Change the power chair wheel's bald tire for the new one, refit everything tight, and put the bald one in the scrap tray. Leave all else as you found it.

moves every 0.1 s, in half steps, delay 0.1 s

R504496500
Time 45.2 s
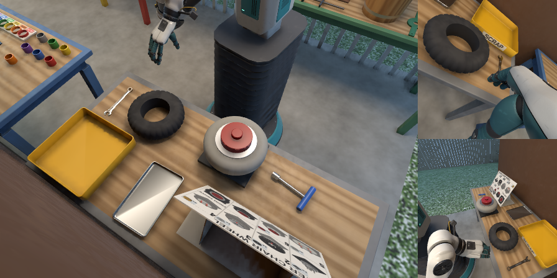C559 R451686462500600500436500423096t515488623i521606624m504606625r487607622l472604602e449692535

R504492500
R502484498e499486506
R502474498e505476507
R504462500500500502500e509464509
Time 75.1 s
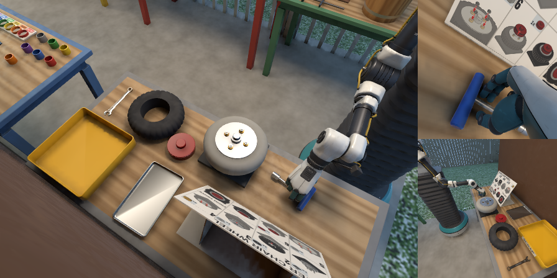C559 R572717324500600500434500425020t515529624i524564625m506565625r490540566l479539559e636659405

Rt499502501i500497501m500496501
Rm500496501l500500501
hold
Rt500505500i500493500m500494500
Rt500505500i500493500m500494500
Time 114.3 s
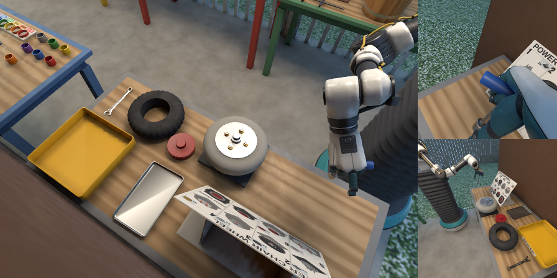C559 R586658319530595494487498401070t515488623i521540565m504606625r490537559l479537557e619634407

R485496510500538502500i498503497r502501498l500501495
R485496508500536502500l500501494
R485496508500536500500i498503497l500501494
R485496508500538500500r500504500
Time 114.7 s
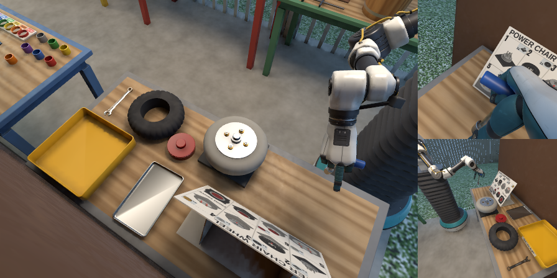C559 R583658321528595487464498407070t515488623i520540564m504606625r491536557l479535554e619635415

R487494509500538500500r498505501l500502497
R487494509500538500500
R485494510500538502500i502502499r499501501l500503501
R485494508500536502500i503503498r499502501l500504501
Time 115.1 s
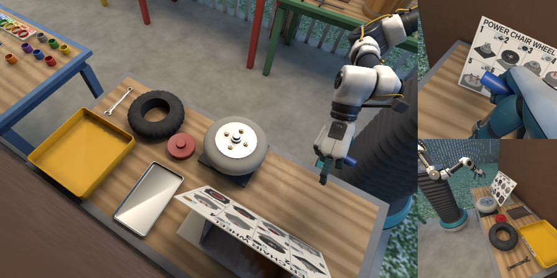C559 R579658322523595480438498421070t515488623i519540565m504606625r490537558l479536555e621636419

R485496508500536500500i503503498l500505501
R485498508502538500500i502503498r498503500l501504500
R485498506502538500500r498504499l501503498
R485498504500538500500i499502496l501502496
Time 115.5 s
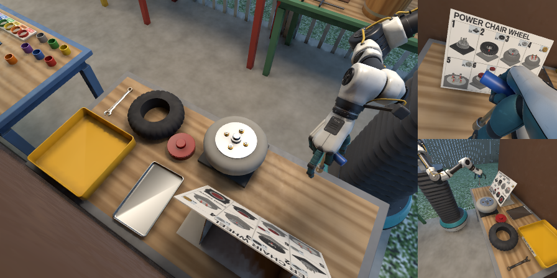C559 R575658324517595474419498441070t515488623i522541566m504606625r489538559l479537558e624639418

R485496504500536502500
R485494506502536502500
R485496506502536500500
R485496506500538500500
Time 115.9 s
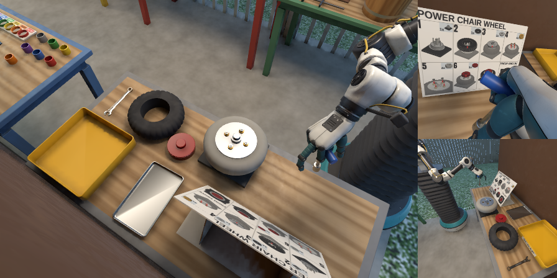C559 R570658325508595471405498469070t515488623i521541565m504606625r489537559l479537556e628644412

R487496507500534500500
R496496504502520500500
hold
R502496500
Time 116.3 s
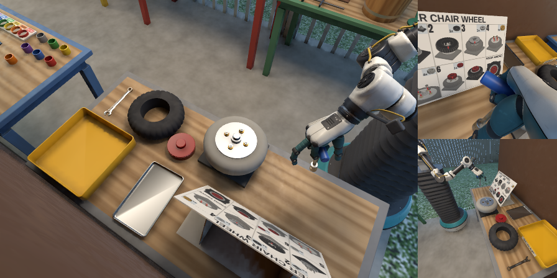C559 R568658326504595470402498482070t515488623i521541565m504606625r489537559l479537556e630646407

hold
hold
B499498501
B497495503
B496492504
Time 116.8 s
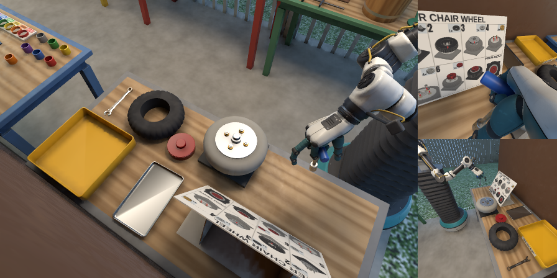C559 R568657325504595470402498481070t515488623i521541565m504606625r489537559l479537556e630646408

B494489506
B493486508
B491482509
B489479511
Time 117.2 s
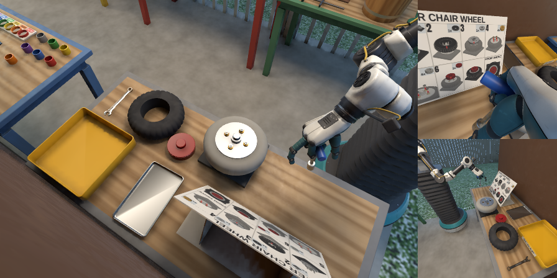C559 R566658327505595470402498479070t515488623i521541565m504606625r489537559l479537556e625645411

B488477512
B487474513
B486471515
B485469517
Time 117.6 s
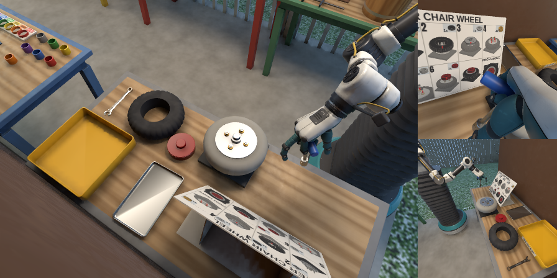C559 R561658330506595471403498475070t515488623i521541565m504606625r489537559l479537556e617646417

B484467517
B482465518
B482464519
B481462520
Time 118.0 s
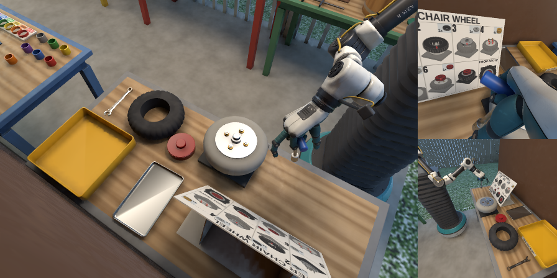C559 R554658334507595471405498470070t515488623i521541565m504606625r489537559l479537556e605646423

B481461521
B480460521
B480459521
B480459522
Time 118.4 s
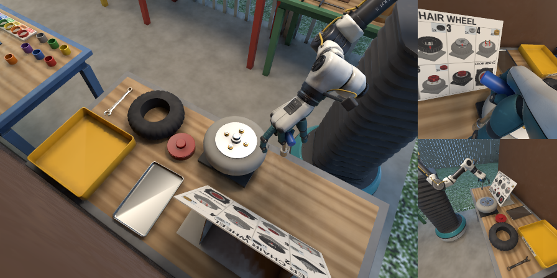C559 R546658338509595472407498464070t515488623i521541565m504606625r489537559l479537556e591646431

B479459522
B480459521
B480459521
B480460521
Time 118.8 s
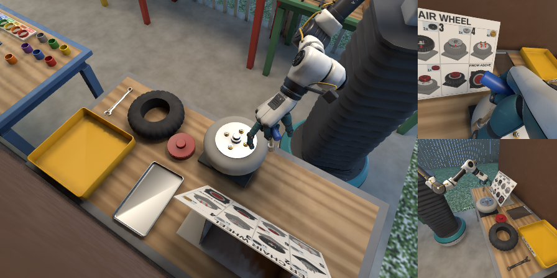C559 R538657342511595472409498458070t515488623i521541565m504606625r489537559l479537556e577646437

B481462520
B481462520
B482464519
B483466518
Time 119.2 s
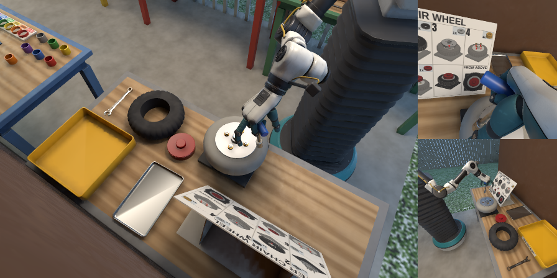C559 R529658345513595473412498453070t515488623i521541565m504606625r489537559l479537556e563646442

B484468517
B485470516
B486472515
B488475513
